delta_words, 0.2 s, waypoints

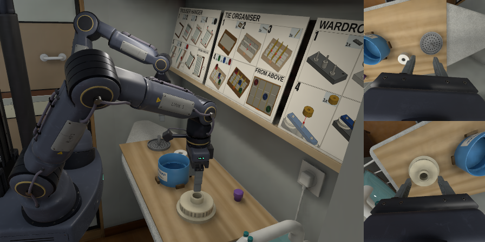R 59 485 697, -1 100 0, -14 0 99, 70. L -66 440 1080, 0 100 -1, -14 1 99, 46. Camera 1466, 2 39 92, 100 -4 0

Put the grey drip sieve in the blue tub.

R right 8 down 32 tipaway 0 L left 5 down 49 away 20 tipaway 0
